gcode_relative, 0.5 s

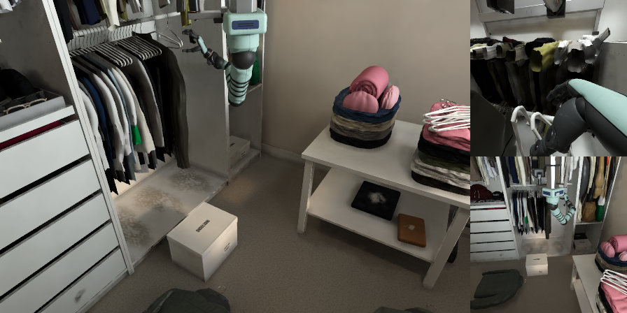R 282 -473 1141, 99 -3 11, -11 4 99, 85, tips 15 -3 124, 25 96 125, 5 97 125, -11 40 66, -27 38 59. Base. Camera 175 1426 1549, -8 -84 -54, -99 10 -2

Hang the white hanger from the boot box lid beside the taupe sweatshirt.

G91 G1 X-70.3 Y60.0 Z-13.8 A0.1 B0.2 C-6.2 S84.7
